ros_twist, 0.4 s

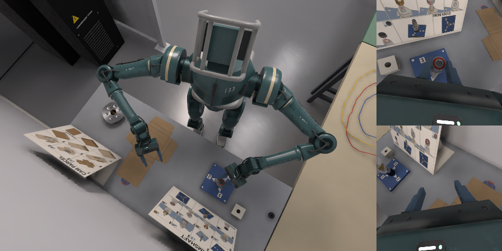R 474 -219 189, 58 40 -71, 58 -81 1, 72. L 472 150 152, 48 -49 -73, -72 -69 0, 33. Base. Camera 534 50 1304, -25 -13 -96, -28 96 -5

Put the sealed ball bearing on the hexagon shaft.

right_twist: {linear: {x: 0.000, y: 0.000, z: 0.000}, angular: {x: 0.00, y: 0.00, z: 0.00}}
right_gripper: {position: 0.072}
left_twist: {linear: {x: -0.002, y: 0.000, z: -0.047}, angular: {x: 0.00, y: 0.00, z: 0.00}}
left_gripper: {position: 0.000}
cmd_vel: {linear: {x: 0.000, y: 0.000}, angular: {z: 0.000}}
